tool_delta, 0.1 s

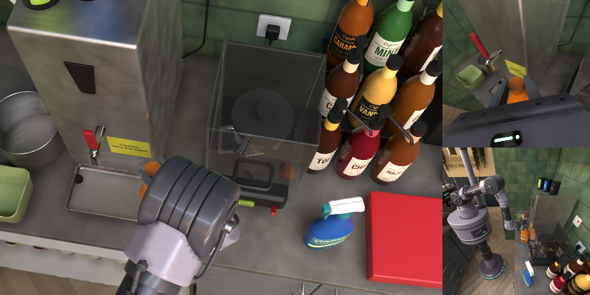R -101 1054 450, -48 57 66, 81 0 59, 38. Camera 1303, 4 90 43, 100 -4 0

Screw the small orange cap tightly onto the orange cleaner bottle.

R500501500500500500462
